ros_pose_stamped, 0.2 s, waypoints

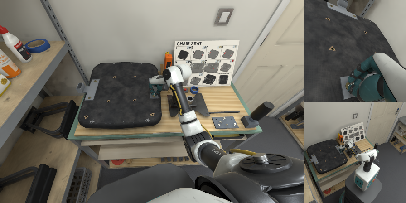R 544 -217 126, 4 10 -99, 80 59 9, 1, tips 15 38 125, 23 54 126, 6 54 126, -10 41 59, -21 40 53. Base. Head -20 50. Camera 73 -30 677, 59 -22 -78, -34 -94 0
pose: {position: {x: 0.5441, y: -0.2171, z: 0.1255}, orientation: {x: -0.447, y: -0.893, z: -0.053, w: 0.006}}
gripper: {position: 0.0012}
thumb: {thumb_x: 0.0148, thumb_y: 0.0378, thumb_z: 0.1247}
index: {index_x: 0.0235, index_y: 0.0538, index_z: 0.1259}
middle: {middle_x: 0.0057, middle_y: 0.0541, middle_z: 0.1256}
ring: {ring_x: -0.0104, ring_y: 0.0414, ring_z: 0.0591}
little: {little_x: -0.0215, little_y: 0.0402, little_z: 0.0534}
base: {forward: 0.0000, left: 0.0000, turn_left: 0.000}
head: {pan: -0.348, tilt: 0.873}

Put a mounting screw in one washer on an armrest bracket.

pose: {position: {x: 0.5446, y: -0.2178, z: 0.1237}, orientation: {x: -0.447, y: -0.893, z: -0.048, w: 0.005}}
gripper: {position: 0.0000}
thumb: {thumb_x: 0.0149, thumb_y: 0.0434, thumb_z: 0.1226}
index: {index_x: 0.0230, index_y: 0.0515, index_z: 0.1248}
middle: {middle_x: 0.0065, middle_y: 0.0517, middle_z: 0.1242}
ring: {ring_x: -0.0106, ring_y: 0.0416, ring_z: 0.0589}
little: {little_x: -0.0212, little_y: 0.0402, little_z: 0.0534}
base: {forward: 0.0000, left: 0.0000, turn_left: 0.001}
